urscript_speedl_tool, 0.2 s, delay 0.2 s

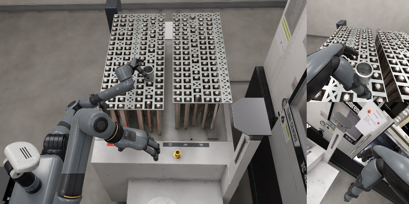R -91 895 448, 0 100 0, 100 0 -4, 96, tips 17 -13 122, 29 106 123, 6 107 125, -18 107 121. L -113 1266 1134, 60 77 21, 34 -1 -94, 96, tips 17 13 122, 29 -106 123, 6 -107 125, -18 -107 121. Camera 1944, -4 81 58, 100 5 0

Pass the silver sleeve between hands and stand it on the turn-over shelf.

speedl(in_tool([0.000, 0.000, 0.000, 0.00, 0.00, 0.00]), a=5) # right
rq_move(0) # right
set_thumb([0.000, 0.000, 0.000]) # right
set_index([0.000, 0.000, 0.000]) # right
set_middle([0.000, 0.000, 0.000]) # right
set_ring([0.000, 0.000, 0.000]) # right
speedl(in_tool([0.001, -0.003, -0.002, 0.00, 0.00, 0.00]), a=5) # left
rq_move(0) # left
set_thumb([0.000, 0.000, 0.000]) # left
set_index([0.000, 0.000, 0.000]) # left
set_middle([0.000, 0.000, 0.000]) # left
set_ring([0.000, 0.000, 0.000]) # left
